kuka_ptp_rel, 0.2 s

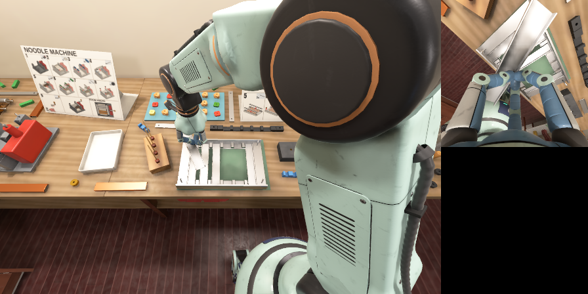R joints -38 24 102 -3 52 107, 390 296 182, -1 -1 -100, 38 -92 1, 0, tips 0 -8 143, 5 4 143, -4 4 143. Torso joints 321. Base. Head 0 57. Camera 38 210 696, 54 0 -84, 0 -100 0

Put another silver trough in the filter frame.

PTP_REL {A1 4.54, A2 -0.21, A3 5.26, A4 -0.61, A5 -4.77, A6 2.58}
GRIP(36.2)
